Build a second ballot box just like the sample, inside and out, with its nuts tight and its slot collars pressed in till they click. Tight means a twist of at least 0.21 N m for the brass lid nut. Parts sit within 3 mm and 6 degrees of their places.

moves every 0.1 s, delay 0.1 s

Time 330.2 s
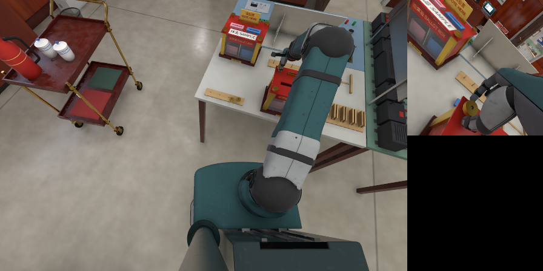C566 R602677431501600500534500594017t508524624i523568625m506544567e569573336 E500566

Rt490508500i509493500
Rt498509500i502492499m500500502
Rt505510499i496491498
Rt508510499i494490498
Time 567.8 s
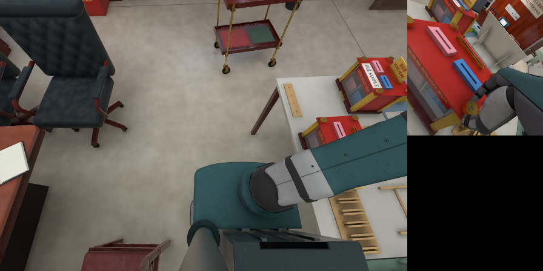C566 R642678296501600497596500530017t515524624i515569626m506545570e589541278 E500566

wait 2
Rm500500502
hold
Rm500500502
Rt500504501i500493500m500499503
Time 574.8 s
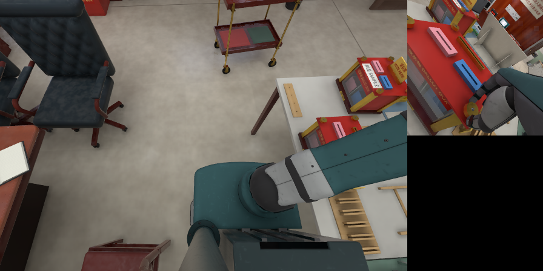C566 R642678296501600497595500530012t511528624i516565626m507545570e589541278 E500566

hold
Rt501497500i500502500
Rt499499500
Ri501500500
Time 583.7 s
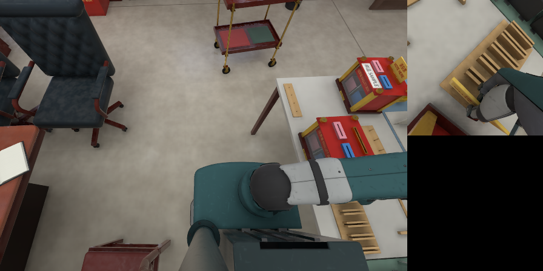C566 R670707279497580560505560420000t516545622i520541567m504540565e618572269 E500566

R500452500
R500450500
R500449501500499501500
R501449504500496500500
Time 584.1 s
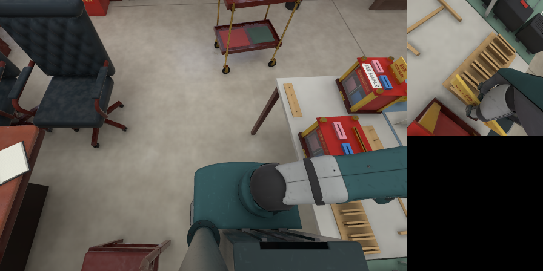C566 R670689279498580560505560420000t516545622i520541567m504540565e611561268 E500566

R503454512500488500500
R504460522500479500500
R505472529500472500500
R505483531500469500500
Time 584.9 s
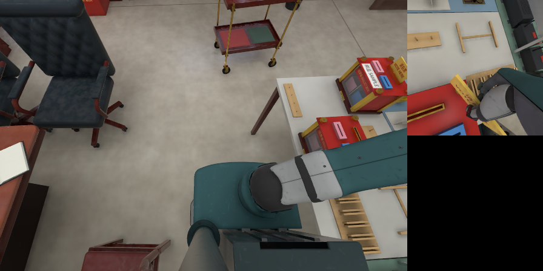C566 R671664298463580546553559439000t516545622i520541567m504540565e602552276 E500566

R501501531500469499500
R501500531500469499500
R500500530500469499500
R499500530500469498500
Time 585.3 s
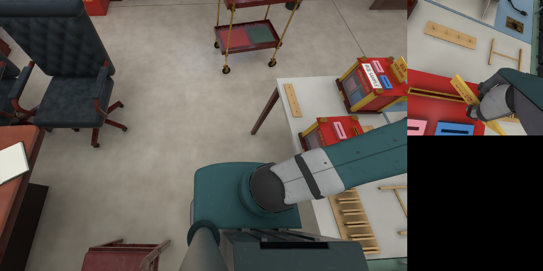C566 R671664312445581520577558475000t516545622i520541567m504540565e605557285 E500566

R499500529500470498500
R499500526499474499500
R499503518499482500500
R499505509500490499500
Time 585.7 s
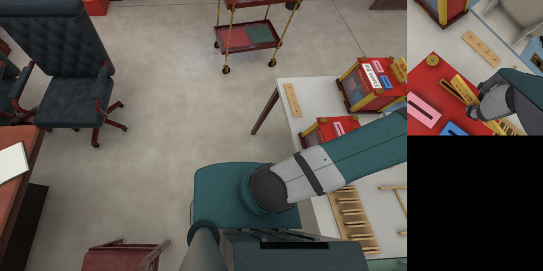C566 R671664323443582495582557509000t516545622i520541567m504540565e606561291 E500566

R499503504500495499500
hold
R500500500
R501500500500501500500
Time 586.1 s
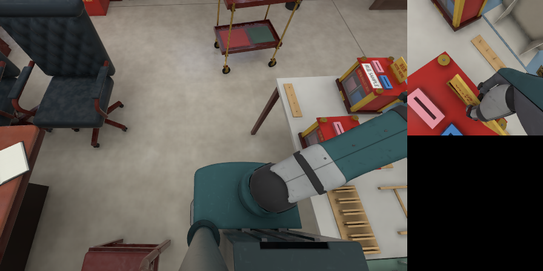C566 R670665325444583491581556515000t516545622i520541567m504540565e606561292 E500566

hold
R499500499500500499500
R498501499502497496500
R498503498503495493500
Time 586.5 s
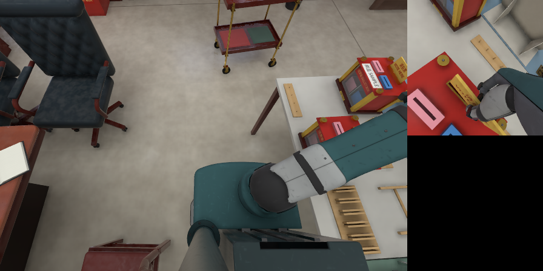C566 R670666324445583492582555515000t516545622i520541567m504540565e605560291 E500566

R498507498502496494500
R498510499501498496500
R500508500
R500503500
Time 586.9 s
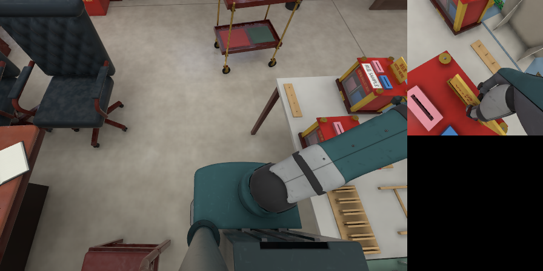C566 R670668324452587491585549521000t516545622i520541567m504540565e604558291 E500566

hold
hold
R500500500
R500502500500499499500
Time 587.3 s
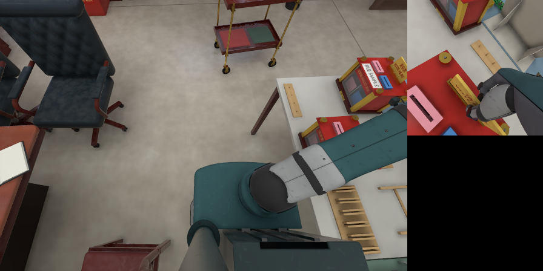C566 R670669324452587491585548521000t516545622i520541567m504540565e604559291 E500566

R500503500
R499503500
R499504500
R500504500
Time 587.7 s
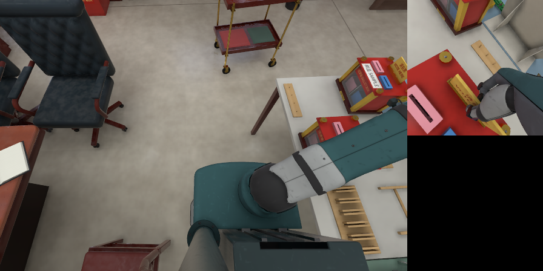C566 R670671324453588491585548522000t516546622i520541567m504540565e605559291 E500566

R500503500
Rt500513495
Rt500514494
R501500500m500498500
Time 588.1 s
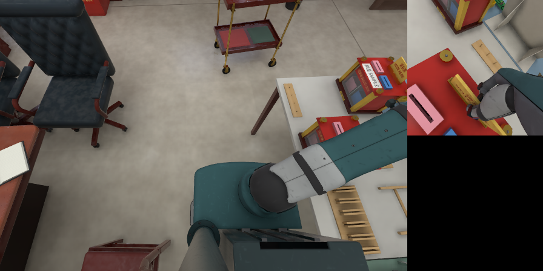C566 R670672324453588491585548522000t516546622i519541567m504540565e605560291 E500566

Rt500515494
hold
R501503500
R500506500
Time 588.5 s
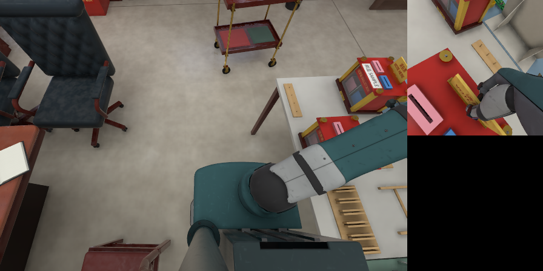C566 R670672324453588491585548522000t516545622i520541567m504540566e605560291 E500566

R500505500
hold
hold
Rt495491503i501497499m501499500
Rt495482502
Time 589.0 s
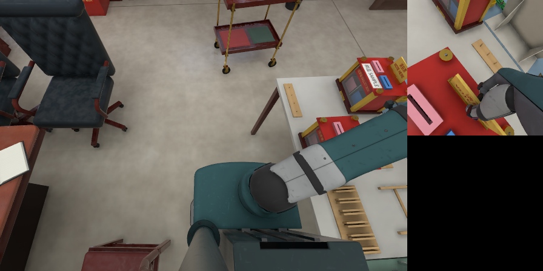C566 R670673324453588491585548522000t516545623i520541567m504540566e606561292 E500566

Rt497483502
Rt499487500
Rt499488500
Rt500495500
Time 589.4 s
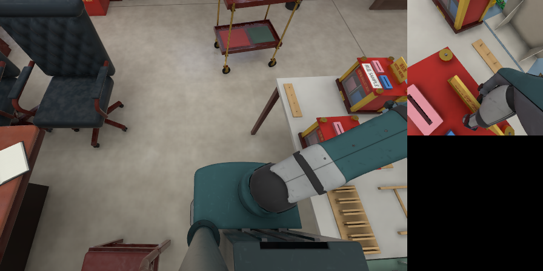C566 R670674324453588491585548522000t512525625i520538566m505539566e606561292 E500566

hold
Rt501501500
hold
hold
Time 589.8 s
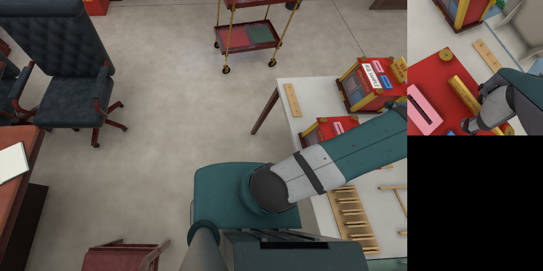C566 R670674324453588491585548522002t512521625i520538566m505539566e606561292 E500566

Rt500501500
Rt500502500
R500499500
R502494500t501502499
R504486501t501502499
R503474501t501503499
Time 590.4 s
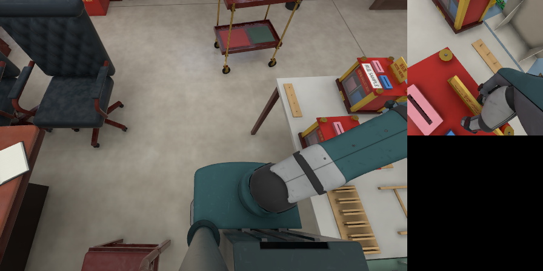C566 R671672324453588491585548522000t513524625i520538566m505539566e605560291 E500566

R499464499t500502500
R487461495
R476462490
R468463487
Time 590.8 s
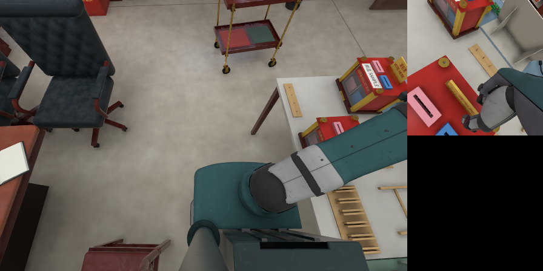C566 R667657323454588491585547522000t514527625i520538566m505539566e596549288 E500566

R465465486t500501499
R467468487t500500499
R471472488
R478479491
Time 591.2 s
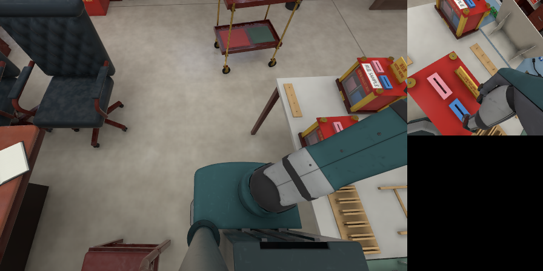C566 R653642317454588491586547522000t514527624i520538566m505539566e581537281 E500566

R486487495
R494494498
Rt500499500
hold
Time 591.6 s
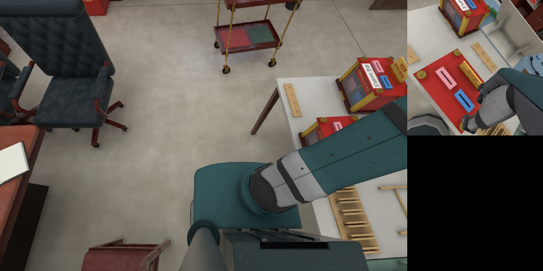C566 R648637315453588491585547522000t513526624i520538566m505539566e577535280 E500566

R500500500t500499500
Rt500499500
Rt500499500
Rt500499500
hold
Rt501503500
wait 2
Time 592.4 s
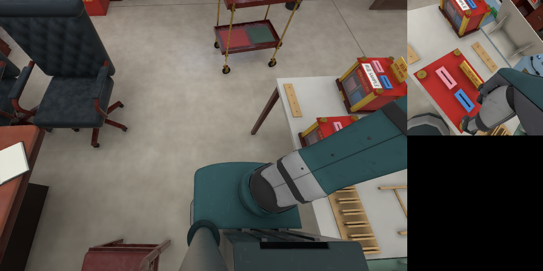C566 R648637315453588491585548522000t514526624i520538566m505539566e577535280 E500566

hold
hold
Rt499499500
Rt499498500
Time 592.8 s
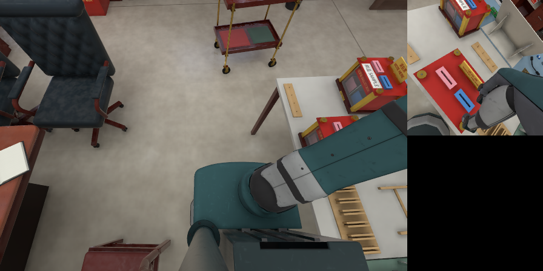C566 R648637315453588491585548522000t514528624i520538566m505539566e577535280 E500566

hold
Rt500498500
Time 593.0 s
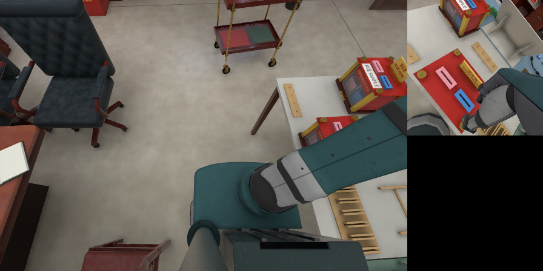C566 R648637315453588491585548522000t514526624i520538566m505539566e577535280 E500566

Rt500498500
Rt500498500
hold
hold
Rt500501500
Rt500503499
Rt500504499
Rt501504499
Rt501503499
hold
Rt500502499
done
